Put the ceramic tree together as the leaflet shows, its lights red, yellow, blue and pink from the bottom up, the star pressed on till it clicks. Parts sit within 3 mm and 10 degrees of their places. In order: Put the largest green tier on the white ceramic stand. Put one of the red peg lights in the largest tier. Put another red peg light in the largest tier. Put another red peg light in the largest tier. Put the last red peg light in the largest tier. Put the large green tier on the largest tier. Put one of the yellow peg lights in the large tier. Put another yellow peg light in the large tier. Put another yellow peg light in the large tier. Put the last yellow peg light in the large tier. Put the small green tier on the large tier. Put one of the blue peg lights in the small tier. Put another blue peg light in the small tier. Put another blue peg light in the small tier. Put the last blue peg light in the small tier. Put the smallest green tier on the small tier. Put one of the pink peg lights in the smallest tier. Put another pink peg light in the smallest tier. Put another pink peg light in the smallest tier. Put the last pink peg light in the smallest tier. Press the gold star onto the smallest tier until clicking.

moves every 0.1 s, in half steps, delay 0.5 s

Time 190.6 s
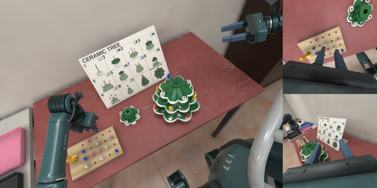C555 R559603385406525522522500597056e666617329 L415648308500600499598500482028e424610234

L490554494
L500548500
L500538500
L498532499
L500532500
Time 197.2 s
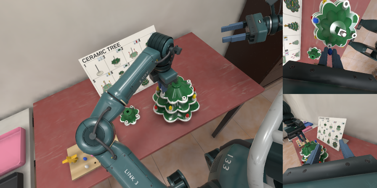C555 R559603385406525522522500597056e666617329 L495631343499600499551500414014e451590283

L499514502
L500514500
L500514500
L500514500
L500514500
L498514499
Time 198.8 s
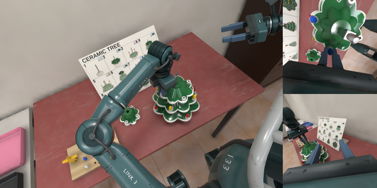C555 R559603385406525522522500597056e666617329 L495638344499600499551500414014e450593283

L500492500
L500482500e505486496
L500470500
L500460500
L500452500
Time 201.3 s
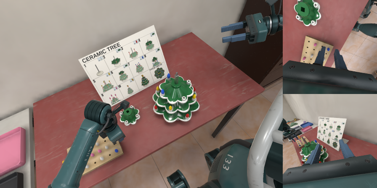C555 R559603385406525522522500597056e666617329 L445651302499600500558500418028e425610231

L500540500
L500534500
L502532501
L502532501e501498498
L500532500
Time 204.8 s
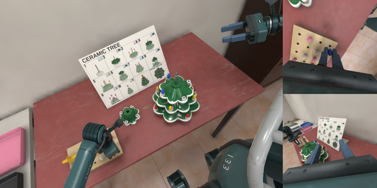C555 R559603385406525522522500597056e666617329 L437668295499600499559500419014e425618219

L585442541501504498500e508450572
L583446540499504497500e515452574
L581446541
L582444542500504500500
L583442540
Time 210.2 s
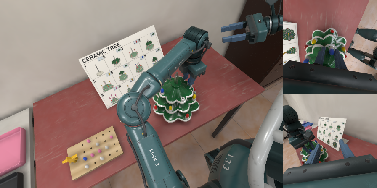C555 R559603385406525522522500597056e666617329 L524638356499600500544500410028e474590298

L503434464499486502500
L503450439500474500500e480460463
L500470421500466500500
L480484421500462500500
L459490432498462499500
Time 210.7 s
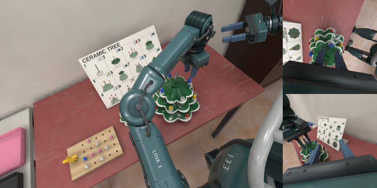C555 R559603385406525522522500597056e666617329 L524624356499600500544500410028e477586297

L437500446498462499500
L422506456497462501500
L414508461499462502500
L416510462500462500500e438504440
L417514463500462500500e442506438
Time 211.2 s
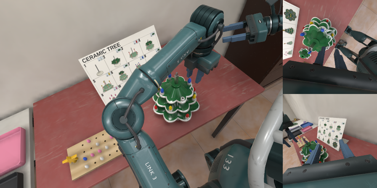C555 R559603385406525522522500597056e666617329 L521615339499600500566501425028e471577288

L419518464498462499500
L420522467497462501500
L422524468499462502500
L423528469500462500500
L422532468500462500500
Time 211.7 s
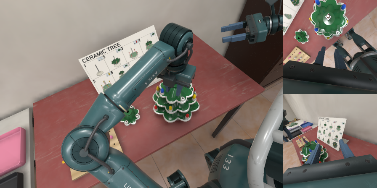C555 R559603385406525522522500597056e666617329 L500616327499600499588500452028e453577273

L422532470500464500500
L425532470499462502500e471526443
L427532471499462502500e475526444
L425530470500462500500e476530446
L425530470500464500500e477532449
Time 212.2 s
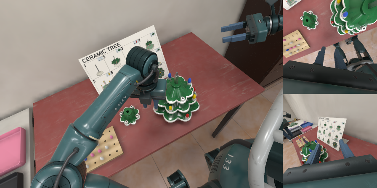C555 R559603385406525522522500597056e666617329 L479623317500600499599499485028e440582258

L425530470500464500500
L427532471499462502500
L426532472499462502500
L424532471499462502500
L424532471500464500500
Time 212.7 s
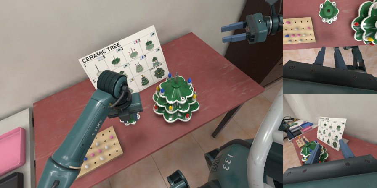C555 R559603385406525522522500597056e666617329 L459631309501600499598499519028e432590243

L424532471500462500500
L426532472500462500500
L426532472499462502500
L422532470499462502500
L423532469499462502500e501520470
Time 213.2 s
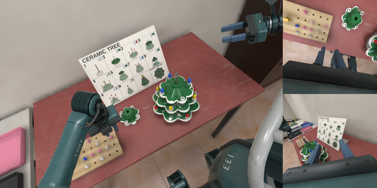C555 R559603385406525522522500597056e666617329 L440639300501600499586500551028e427600230

L425532470500462500500
L427530471500464500500
L428532472500464500500
L435538476499468502500
L448542481499476502500
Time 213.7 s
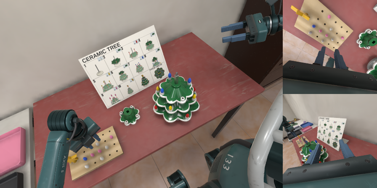C555 R559603385406525522522500597056e666617329 L420648292501600499564500577028e426608221

L469548489501486503500
L487554495502494501500
L498550499
L502540501
L502534501
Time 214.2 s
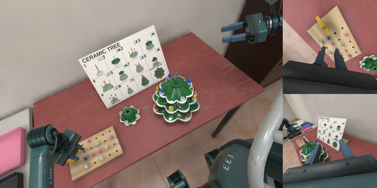C555 R559603385406525522522500597056e666617329 L403657284502600499537500593028e426613216

L500530500
L500518500
L500506500
hold
hold
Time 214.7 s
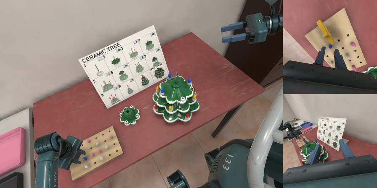C555 R559603385406525522522500597056e666617329 L400669283502600500533500594028e426617214

L500514500
L500526500
L500528500
L500520500
L500512500
hold
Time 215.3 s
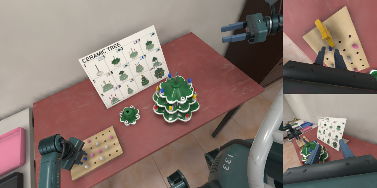C555 R559603385406525522522500597056e666617329 L400673283502600500533500594028e426618214

hold
hold
L500498500500500500496
hold
L500500500500500500496
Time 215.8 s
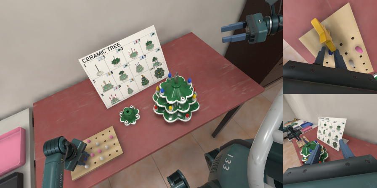C555 R559603385406525522522500597056e666617329 L400678283502600500533500594028e426618214

L500500500500500500496
hold
L500500500500500500496
L500500500500500500496
hold
L500500500500500500496
hold
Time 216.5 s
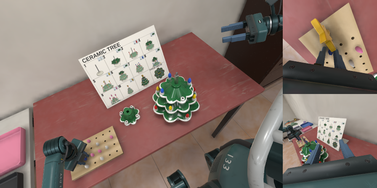C555 R559603385406525522522500597056e666617329 L400678283502600500533500594024e426618214

L501502498500500500496
hold
L501502498500500500496
L501502498498500499505
hold
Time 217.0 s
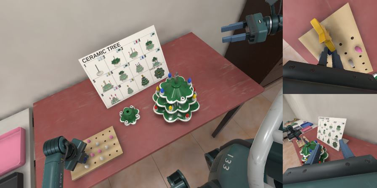C555 R559603385406525522522500597056e666617329 L400678283502600500533500594014e426618214

hold
L501494498
L501484498
L499470497
L499460497
L500448500
L503438502
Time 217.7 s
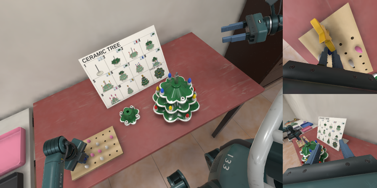C555 R559603385406525522522500597056e666617329 L400678283502600500533500594014e426618214

L517424507500502500500
L536420514500506500500
L563432523500510500500e500474512
L582450530500514500500e500472516
L594460534500516500500e500472523
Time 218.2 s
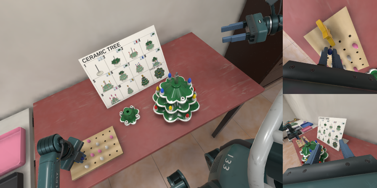C555 R559603385406525522522500597056e666617329 L400670283502600499533500594014e426617214

L597466536498516499500
L597466536498516499500
L597464536501516498500
L597464536501516498500
L595464535501516498500
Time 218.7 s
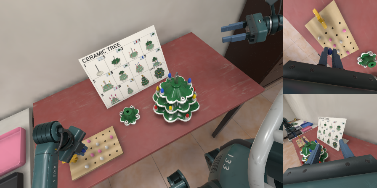C555 R559603385406525522522500597056e666617329 L412652287501600500539500592014e426612217

L597464536500516500500e512450554
L597464536500516500500e517446557
L595464535501516498500e521450559
L594466534499516497500e524454561
L595464535499516497500e531452565
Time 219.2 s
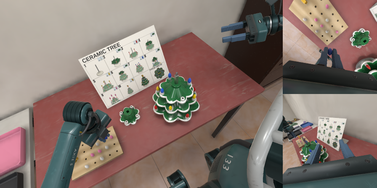C555 R559603385406525522522500597056e666617329 L437643297501600499552500585014e426604227

L597462536500516500500
L598464539501516498500
L595470540501516498500
L593478543501514498500
L594484549500514500500
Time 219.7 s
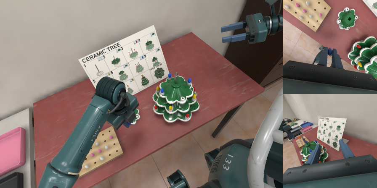C555 R559603385406525522522500597056e666617329 L462633307501600499564500577014e431591242

L594494553500512500500e564474573
L593500555501510498500e569478569
L583504549501508498500
L571510542501508498500
L547524530
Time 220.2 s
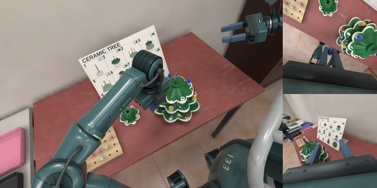C555 R559603385406525522522500597056e666617329 L487625317501600499574500567014e443580261

L523536516502502501500
L508534507
L502524501
L500512500
hold
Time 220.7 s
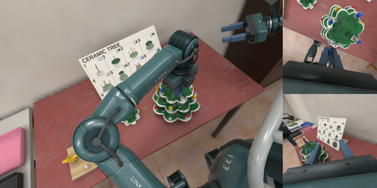C555 R559603385406525522522500597056e666617329 L509625330501600498580500560014e459576278

hold
L500500500
hold
L503506499
L505510496
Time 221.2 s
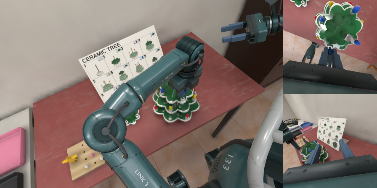C555 R559603385406525522522500597056e666617329 L512632333501600499581500559014e461578281

L505514496
L502512497
L500512500
L500512500
L500514500
L500512500
L500512500
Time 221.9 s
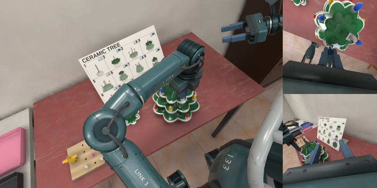C555 R559603385406525522522500597056e666617329 L513634332501600499581500559014e461578282

L500510500
hold
hold
hold
L500502500500498500500
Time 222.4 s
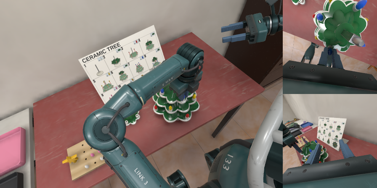C555 R559603385406525522522500597056e666617329 L513637332501600499581500559014e460579282

L502502501
L502502501500496500500
L502502501
L502502501500496500500
L503502499500496500500
hold
L503502499498498499500
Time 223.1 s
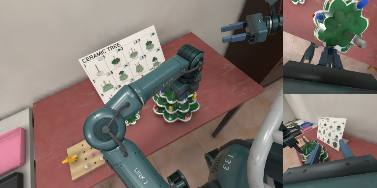C555 R559603385406525522522500597056e666617329 L513638332501600499580500560014e460579283

L503502502498496499500
L503502502500496500500
L502502501500496500500
hold
L502500501500498500500
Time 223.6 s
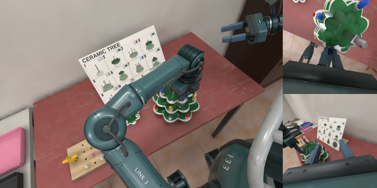C555 R559603385406525522522500597056e666617329 L514638332501600499578500562014e460579283

L502500501500496500500
hold
hold
L502500501500500500514
hold
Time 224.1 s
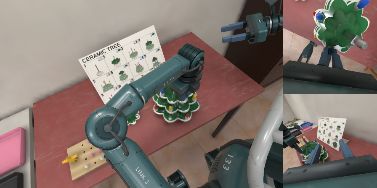C555 R559603385406525522522500597056e666617329 L514638332501600498576500565014e461579283

hold
hold
hold
hold
L498494499
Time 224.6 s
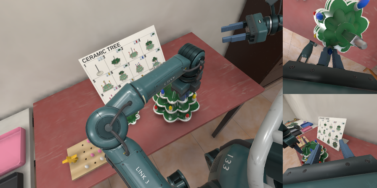C555 R559603385406525522522500597056e666617329 L515638332501600498575501566020e461579283

L498486499
L500474500
L502466501
L502464501
L500462500
L497456498502500501500
L490452497503502502500
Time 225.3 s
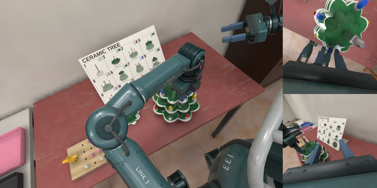C555 R559603385406525522522500597056e666617329 L515637332501600498575500566028e461579283

L463466492509504505500
L434484489514508511500
L410496484520510517500
L401502483524512519537e440500429
L400510485526512520500e438508424
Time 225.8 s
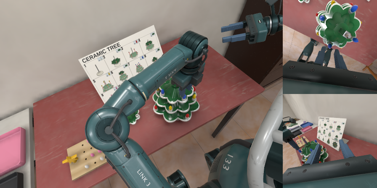C555 R559603385406525522522500597056e666617329 L515627332501600499575500566028e463576281

L402518489527510521500e441518428
L409530497528508519500e445528435
L419540503528506519500
L426550507530504520500
L433556511532504521500
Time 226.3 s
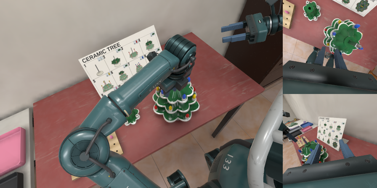C555 R559603385406525522522500597056e666617329 L497622329491599514580499560028e452574269

L434558514530504520500
L435558515530502520500
L436556513531502518500
L441554514531504518500
L448550513526504515500e477546477
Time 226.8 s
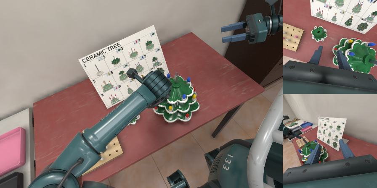C555 R559603385406525522522500597056e666617329 L474630329476589539584499554049e439581253

L458548512521502512500e483540485
L470548512514500511500e488534497
L479550511508500507500e493530508
L486548512e495522513
L491542511e495518516
